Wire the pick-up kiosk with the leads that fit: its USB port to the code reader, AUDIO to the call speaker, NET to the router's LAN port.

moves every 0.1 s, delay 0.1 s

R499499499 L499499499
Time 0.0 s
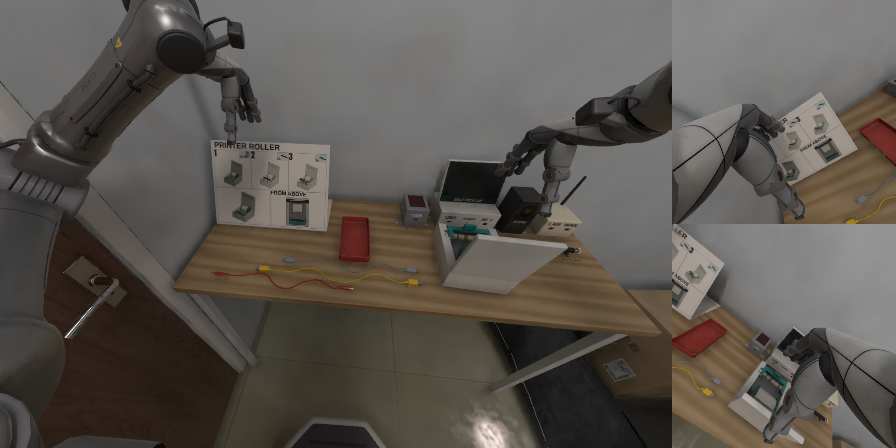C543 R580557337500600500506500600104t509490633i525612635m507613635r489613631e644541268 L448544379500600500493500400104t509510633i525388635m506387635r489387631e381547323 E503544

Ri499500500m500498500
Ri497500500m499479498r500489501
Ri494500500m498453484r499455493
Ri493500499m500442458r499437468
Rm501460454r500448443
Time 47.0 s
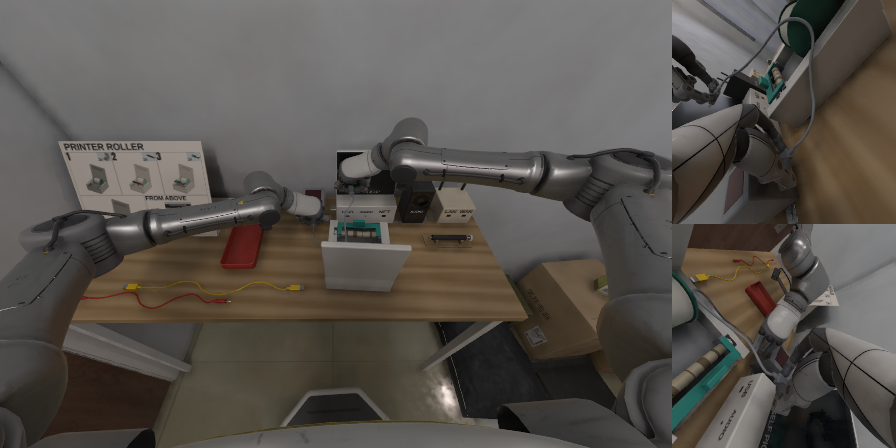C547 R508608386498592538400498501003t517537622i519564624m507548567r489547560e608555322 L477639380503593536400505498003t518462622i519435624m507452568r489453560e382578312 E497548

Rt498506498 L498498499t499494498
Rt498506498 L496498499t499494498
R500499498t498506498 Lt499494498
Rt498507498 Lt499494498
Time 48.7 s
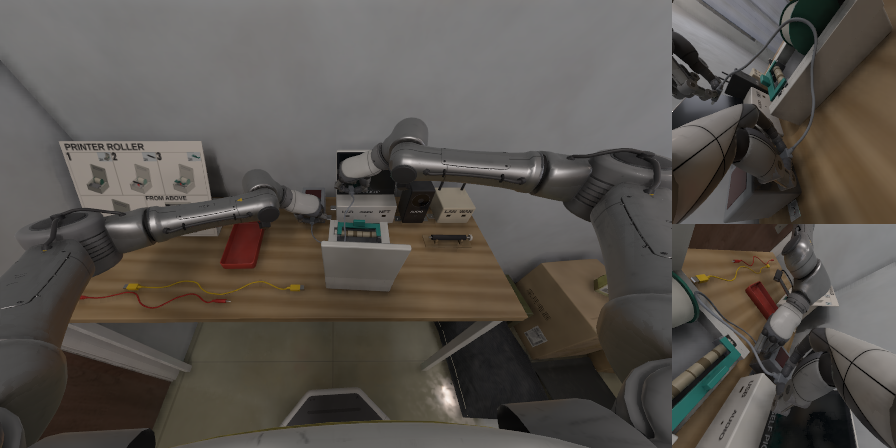C547 R508608386498592538400498501003t517536622i519564624m507548567r489547560e608555322 L476638382504593536400505498003t518462622i519435623m507452568r489453560e382578313 E497548

Rt498507498 Lt500486495i503513494
Rt498507498 L500500502t500486495
Rt498507498 L499500503t500486495i502513494
Rt498507497 L499500504t500486495
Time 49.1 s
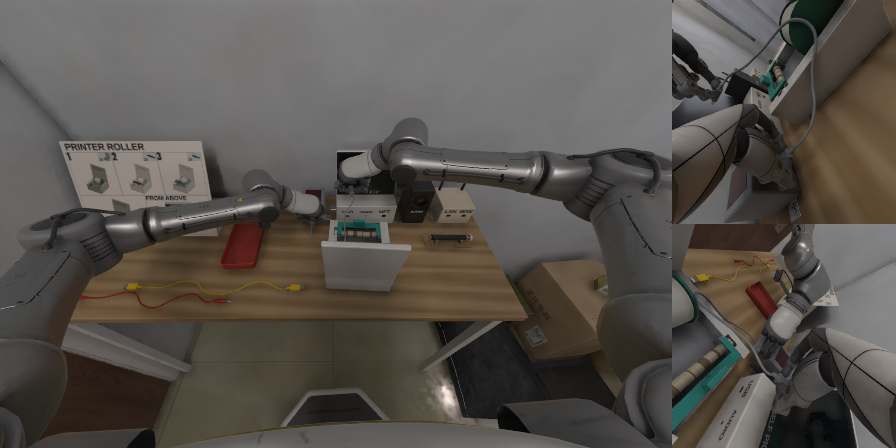C547 R508608386498592538400498501003t517536622i519564624m507548567r489547560e608555322 L476638382504593536400505499003t518462622i520436623m507452568r489453560e382578313 E497548

Rt498507497 L499500505t500486495
Rt498507498 Lt500486495
Rt498506498 Lt500486495
Rt498506498 Lt500486495
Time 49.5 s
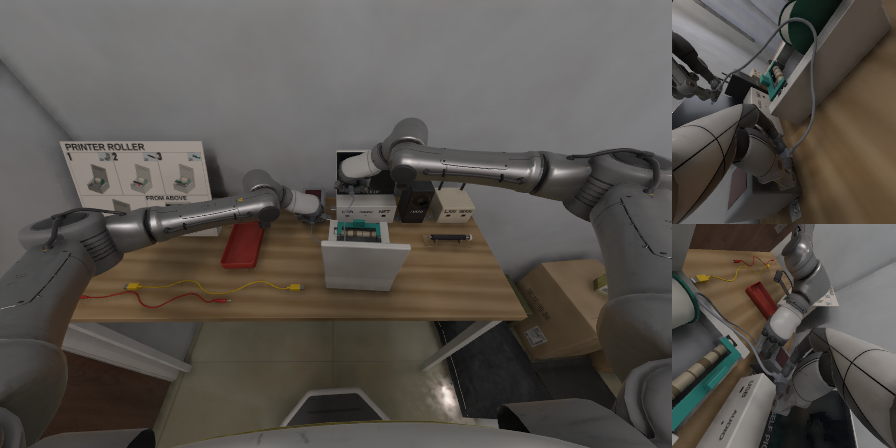C547 R508608386498592538400498501003t517536622i519564624m507548567r489547560e608555323 L476638383504593537400505499003t518462622i519436623m507452568r489454559e382578313 E497548

Rt498507498 Lt500486495
Rt498507498 L499500504t500487495i502512494
Rt498507498 L499500502t500488496i502510496
Rt498507498 L500500501t499490496i501509496
Rt498507497 L500500501501499500500t500490497
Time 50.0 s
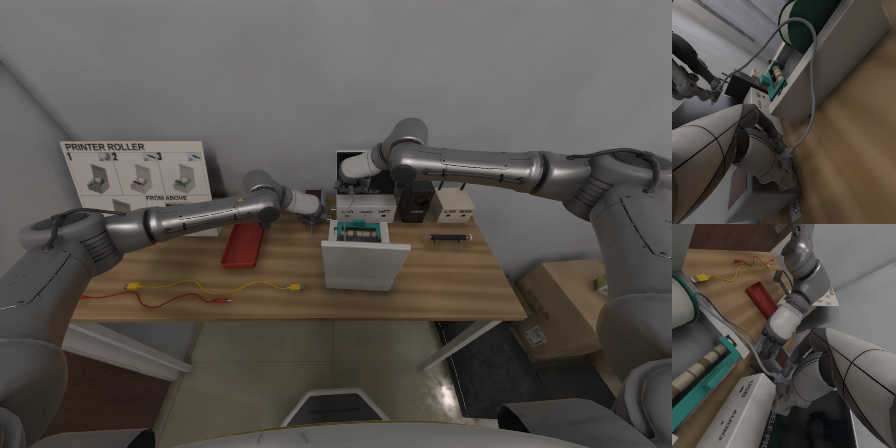C547 R508608386498592538400498501003t517536622i519564624m507548567r489547560e608555322 L476638382504593537400505499003t518462622i520435623m507452568r489454559e382578313 E497548

Rt498507497 L499500501504499500500t500491497i501508497r500500501
Rt498507498 L499500501506500500500t499491497
Rt497506498 L499499500507500500500t499492497
Rt497506498 L500500500507500500500t499492497i500507497
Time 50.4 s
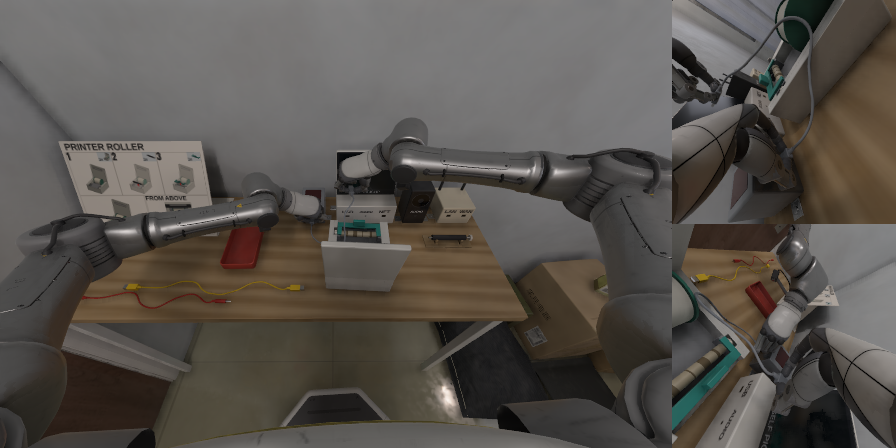C547 R508608386498592538400498501003t517536622i519564624m507548567r489547560e608555322 L476638382504590543400505499003t518462622i519435623m507452568r489454560e381581310 E497548

Rt497507498 L500500500507500500500t499492497
Rt497507498 L500500500507499500500t500492498
Rt497507498 L500499501507499500500t499492498
Rt497507497 L500499501508500500500t499492498
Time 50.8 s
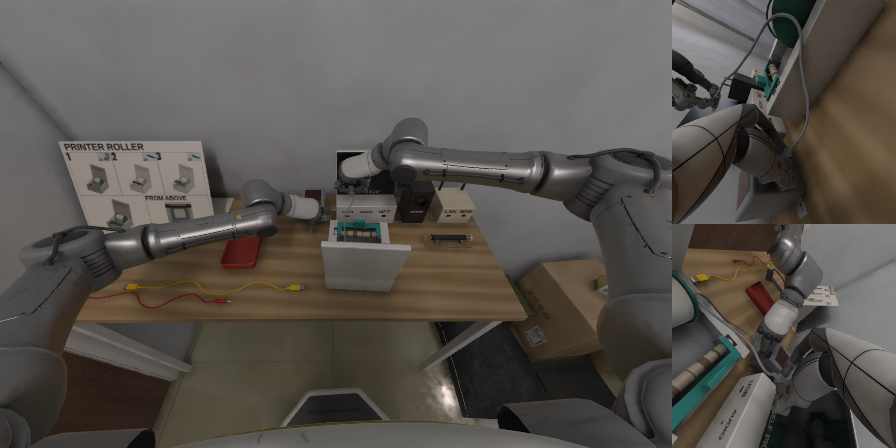C547 R508608386498592538400498501003t517536622i519564624m507548567r489547560e608555322 L476639382504586552400505499003t518462622i519435623m507452568r489453560e380586307 E497548

Rt497507497 L499499501507500500500t499492498
Rt497507497 L499500501504500500500t499492498
Rt497506498 L500499501502500500500t499492498
Rt497506498 Lt499492497
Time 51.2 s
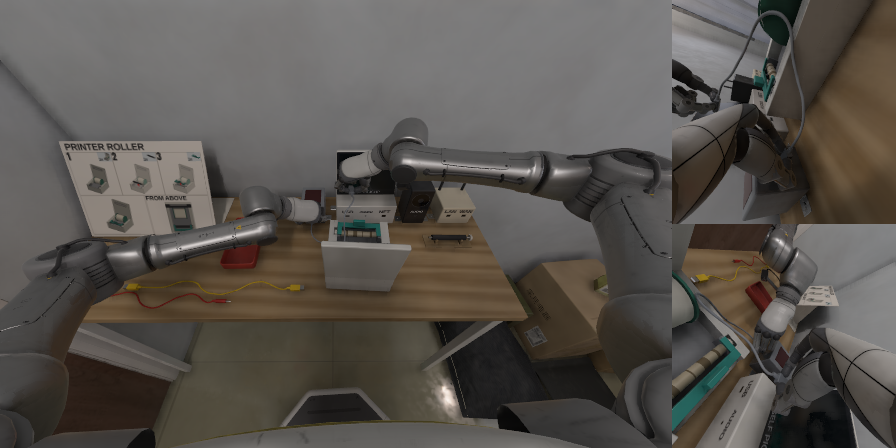C547 R508608386498592538400498501003t517536622i519564624m507548567r489547560e608555322 L476638383504582558400505500003t518462622i519435623m507452568r489453560e380589305 E497548

Rt497507498 Lt499492497
Rt497507498 Lt500490496i502509496
Rt497507498 Lt500484494i503515493m500500501r500500501
Rt497507498 Lt500481493i503517492
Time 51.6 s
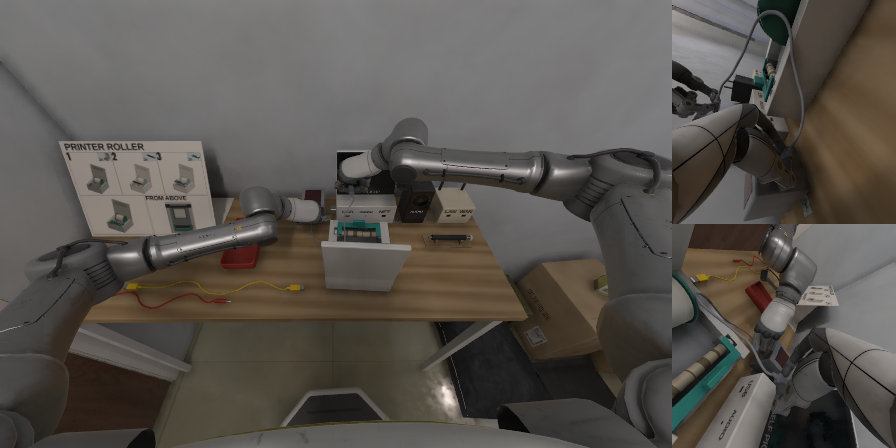C547 R508608386498592538400498501003t517536622i519564624m507548567r489547560e608555322 L476638383504581558400505500003t518462622i519436623m507452568r489453560e380589305 E497548

Rt497507498 Lt501481493
Rt497507498 Lt500481492m500500499r500500499
Rt497507497 Lt501481492
Rt497507497 L499499502t501481492
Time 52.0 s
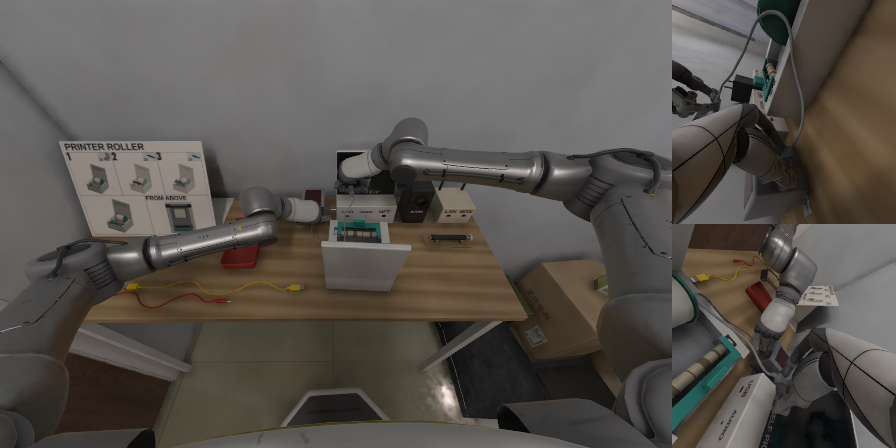C547 R508608386498592538400498501003t517536622i519564624m507548567r489547560e608555322 L476638383504581558400505500003t518462622i519436623m507452568r489453561e380589305 E497548

Rt497507497 L499499503t500481492i503517491
Rt497507498 L499499504t500481492
Rt497506498 L500500505t500481492
Rt497506498 Lt500481493
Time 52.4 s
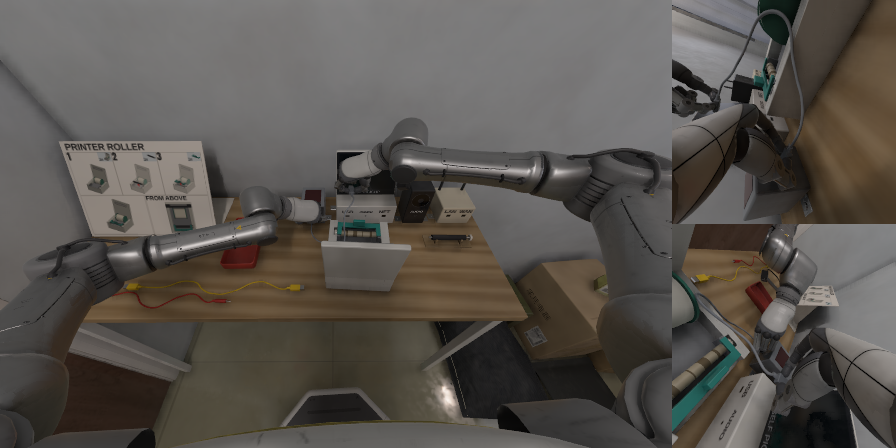C547 R508608386498592538400498501003t517536622i519564624m507548567r489547560e608555322 L476638383504581558400505500003t518462621i519436623m507452567r489454560e380589305 E497548

Rt497507498 L499499504t500481493
Rt497507498 L499499504t500481493
Rt497507498 Lt500481493
Rt497507498 Lt500481493
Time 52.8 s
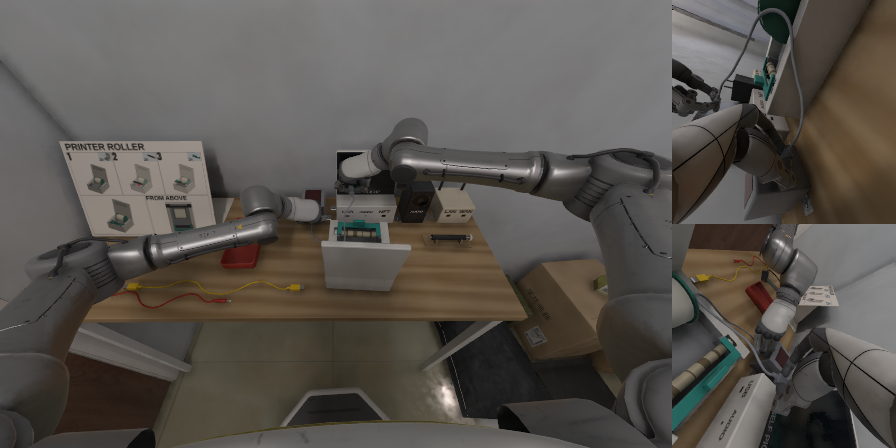C547 R508608386498592538400498501003t517536622i519563624m507548567r489547560e608555322 L476638384504581558400505500003t518462621i519436623m507452567r489454560e380589306 E497548

Rt497507498 Lt500481493
Rt497507497 Lt500481493
Rt497507497 L500499504t500481493
Rt497507498 Lt500481493
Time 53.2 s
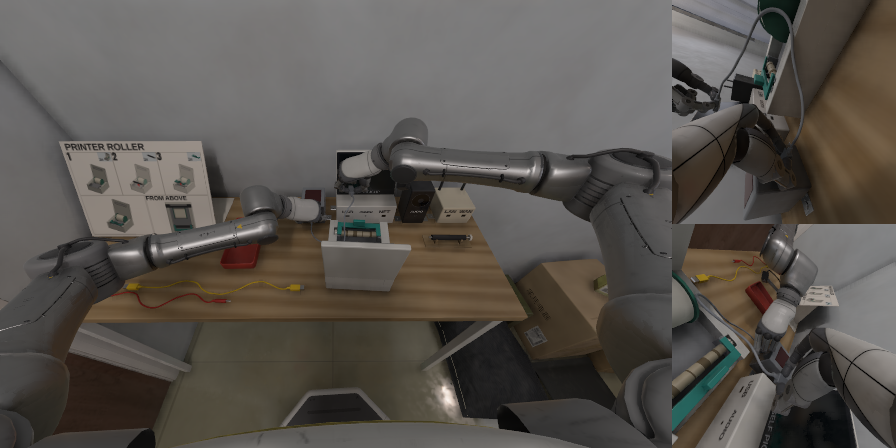C547 R508608386498592538400498501003t517536622i519564624m507548567r489547560e608555322 L476638384504581558400505500003t518462622i519436623m507452567r489454560e380589306 E497548

Rt497506498 Lt500481493
Rt497506498 Lt500481493
Rt497507498 Lt500481493
Rt497507498 Lt500481493
Rt497507498 L499499503t500481493
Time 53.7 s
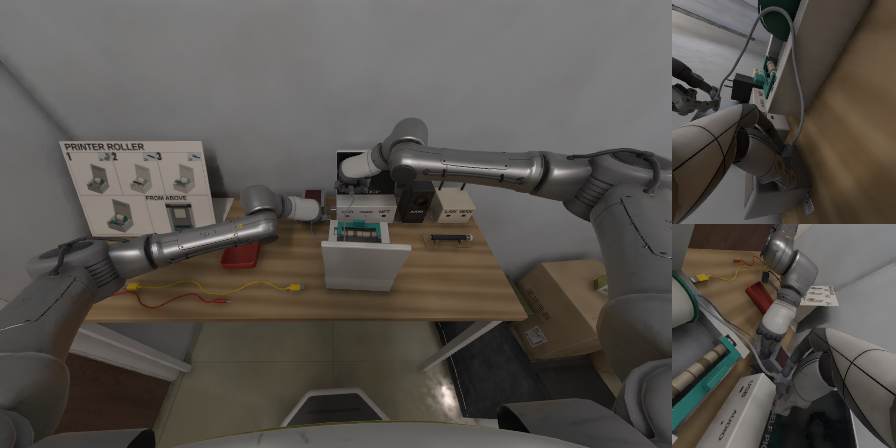C547 R508608386498592538400498501003t517536622i519563624m507548567r489546560e608555322 L476638384504581558400505500003t518462622i519436623m507452567r489454560e380589306 E497548

Rt497507497 L499499504t500481493
Rt497507497 Lt500481493
Rt497507498 Lt500481493
Rt497506498 Lt500481493
